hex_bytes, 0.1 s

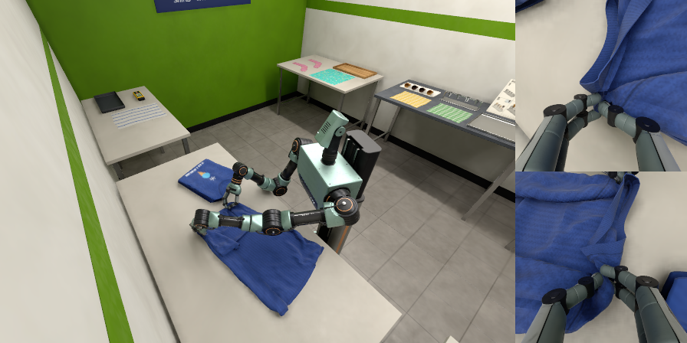R -174 1067 889, -30 81 -49, -89 -5 46, 0, tips 0 -5 142, 12 7 144, -12 8 144. L -320 1061 726, -30 89 35, 74 45 -51, 0, tips 0 4 141, 12 -8 145, -12 -6 144. Base. Camera 1895, 0 67 75, 100 0 0

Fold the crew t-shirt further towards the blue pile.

7FD80880680E802808FFF8008008008008008008008008008008048047FB7FE7F2FFF8008008008008008008008008007FB7FF800
